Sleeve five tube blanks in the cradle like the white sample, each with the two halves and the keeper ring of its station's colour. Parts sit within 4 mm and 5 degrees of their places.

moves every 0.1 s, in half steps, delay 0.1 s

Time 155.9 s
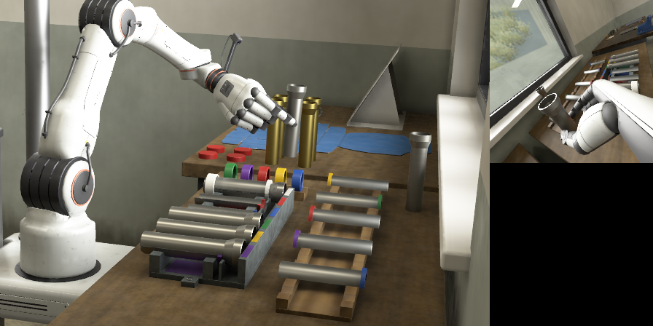C513 R531587735584554503504500400015t520541676i522592678m510564589r486561580l469560572e429529676

R477474427500508529500
R479480426499508531500
R478482424500508533500
R479480421502508532500
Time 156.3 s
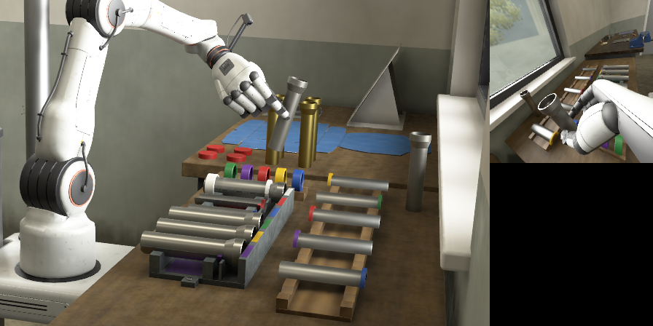C513 R526582719569572500499500400015t520541676i522592678m510564589r486561580l469560572e425525665

R479480421502510532500
R477484421502510532500
R476492423502508532500
R476504425502508532500
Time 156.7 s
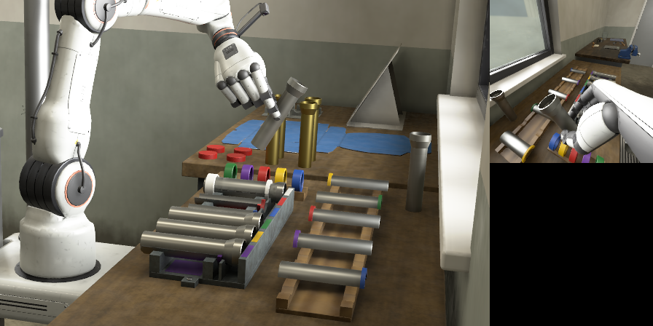C513 R519579702549587498494502400015t521542676i522592678m510564589r486561580l469560572e422522655

R481512430502510532500
R481516430502510532500
R479518430502508532500
R479518430502508532500
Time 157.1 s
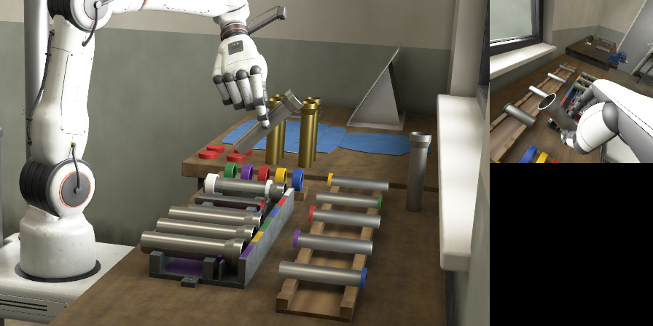C513 R513583687527596499488502401015t521542676i522592678m510564589r486561580l469560572e421522651

R479516430503508534500
R480514428503508534500
R479516426503508534500
R480520428503508531500
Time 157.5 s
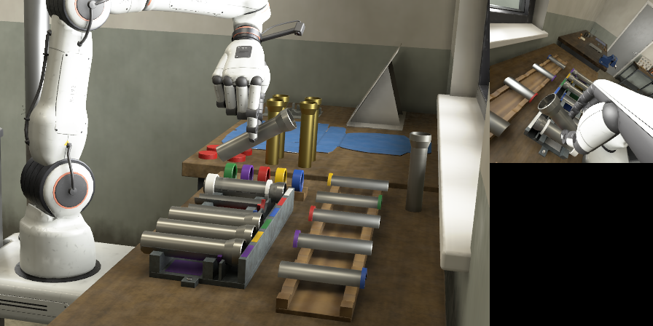C513 R507586672502600502482502402013t521543676i522590678m510564589r486561580l469560572e421522649

R481526430504506533500t501512496i501489496
R483534435503506534500t501507498i501493498
R500498500499500498500t499488505i498512505m499498517r500496514l501496512
R506482528t499492505i498509505
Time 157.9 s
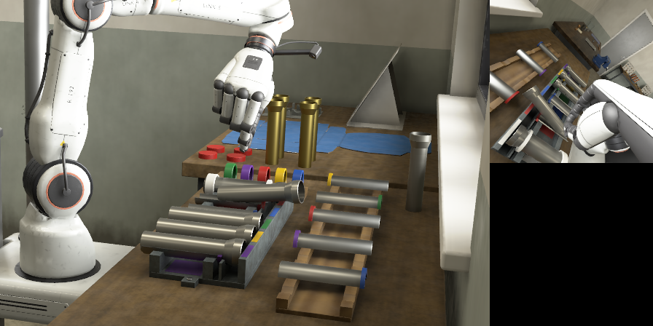C513 R503591659481598506477502403000t523558672i524576674m510563590r486561580l469559573e423522648

Rt499496503i499505503
Rt499505500i500497500
Rt500506500i501494500
Rt500505500
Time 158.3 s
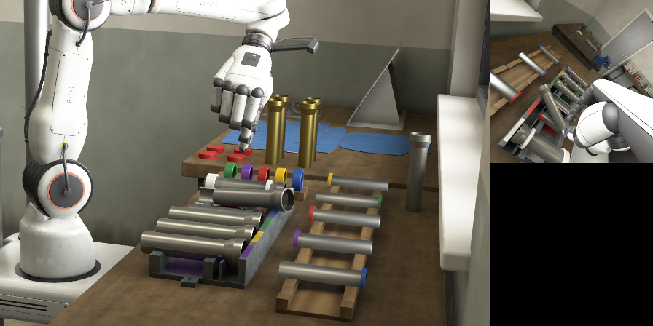C513 R504589663488599505479502402000t521554676i523581678m509562606r486557593l470556584e422522648

Rt500504500i500495500
R500502496500502500500t500492500i499506500
R499504489499506498500t500485500i498513500
R501506484501510497500t500481500i498519500
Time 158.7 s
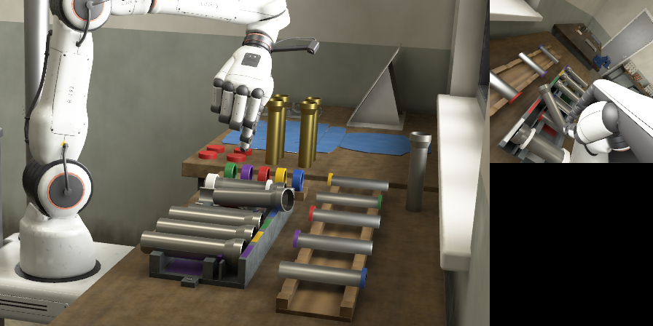C513 R504589663488599505478502402000t521553677i523581678m509562606r486557593l470556584e422522648

R505506478500512496500t500482500i499518500
R508510470497516495500t500487500i500513500
R506514464497522495500
R504516461497526495500
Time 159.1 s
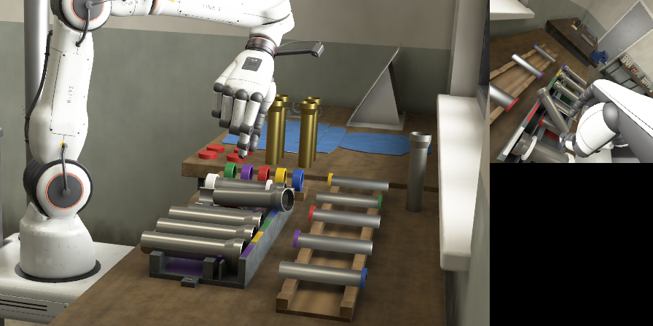C513 R506591658492600505467502406029t521532677i522602678m509562606r486557593l470556584e423522648

R504518456497528493500
R506522455497526493500
R507528457495524494500
R506530464496520495500
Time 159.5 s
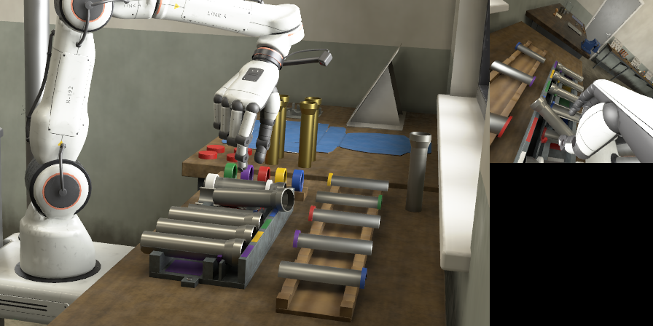C513 R507596648498600504449503414031t521530677i522603678m509562606r486557593l470556584e425522647

R503530477499514498500
R501526488500508500500
R501520493
R500512496499502498500
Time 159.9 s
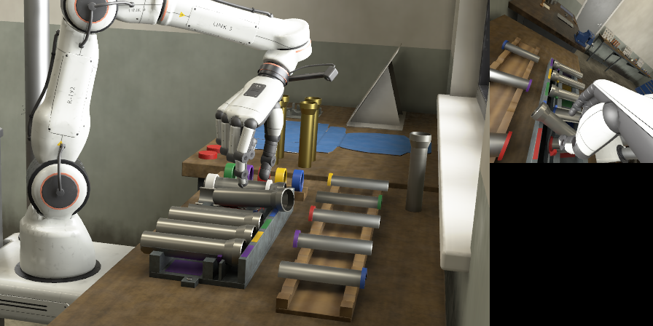C513 R508603644499600503441502419031t521530677i522603678m509562606r486557593l470556584e427522647

hold
hold
hold
hold
R497502499
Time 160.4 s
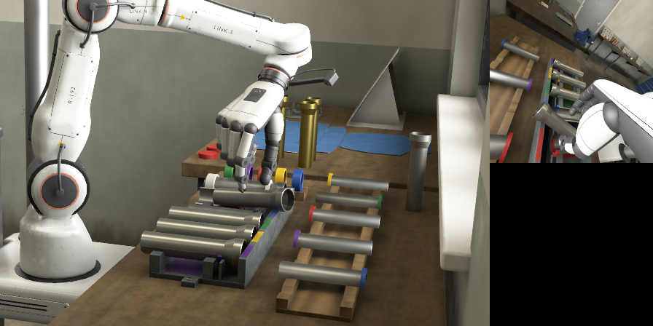C513 R509604644500600503440502420031t521530677i522603678m509562606r486557593l470556584e427522647

R497504499
R497506499
R497508499
R497510499
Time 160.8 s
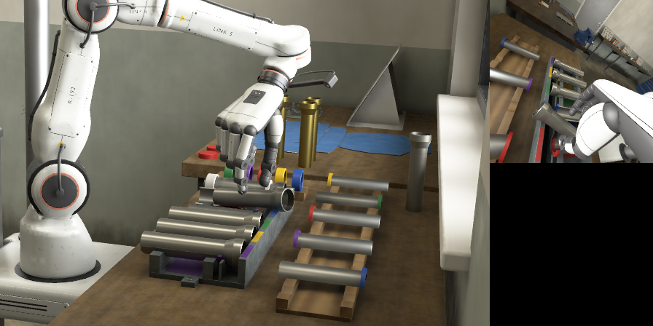C513 R508606644500600503440502420031t521530677i522603678m509562606r486557593l470556584e427522647

R498510496
R498512496
R497512497
R497510499
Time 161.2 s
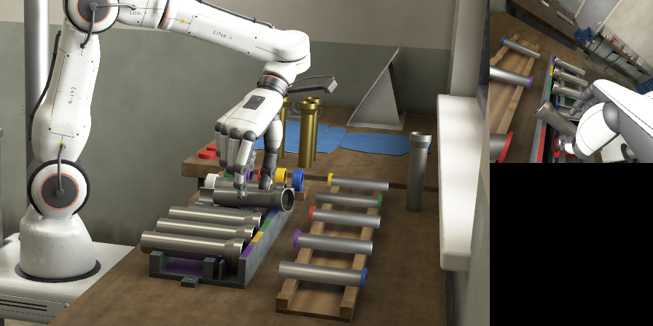C513 R508609644500600503440502420031t521530677i522603678m509562606r486557593l470556584e428522647

R499508498
R497510499
R497510499
R498510501
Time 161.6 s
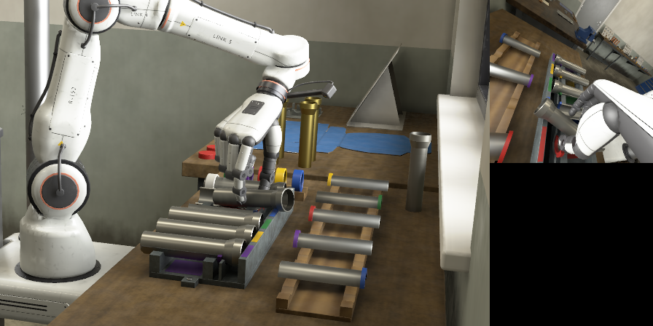C513 R508611644500600503440502420031t521530677i522603678m509562606r486557593l470556584e428522647

R498508501
R497506499
hold
hold
